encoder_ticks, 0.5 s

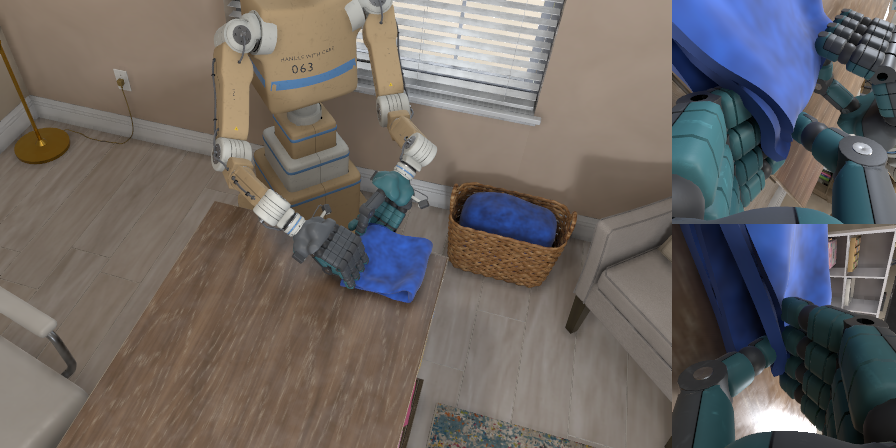R joints 45 29 67 63 -61 -37, 812 -234 834, 66 54 -52, 44 28 85, 0, tips 0 -18 180, 43 6 183, 14 6 183, -14 6 183, -43 6 183. L joints 54 -4 67 -135 76 -48, 702 -136 836, 27 -77 -58, 19 -54 82, 0, tips 0 16 180, 43 -9 184, 14 -9 184, -14 -9 184, -43 -9 184. Torso joints 366. Camera 1728 -751 2145, -61 31 -73, 45 89 0
2566,2374,2807,2764,1357,1626,0,0,-18,180,43,6,183,14,6,183,-14,6,183,-43,6,183,2661,2002,2812,508,2918,1498,0,0,16,180,43,-9,184,14,-9,184,-14,-9,184,-43,-9,184,366

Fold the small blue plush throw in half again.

2564,2376,2804,2763,1357,1619,0,0,6,168,43,-5,178,14,-5,178,-14,-5,178,-43,-5,178,2655,2000,2818,502,2924,1495,0,0,-9,168,43,2,179,14,2,179,-14,2,179,-43,2,179,366
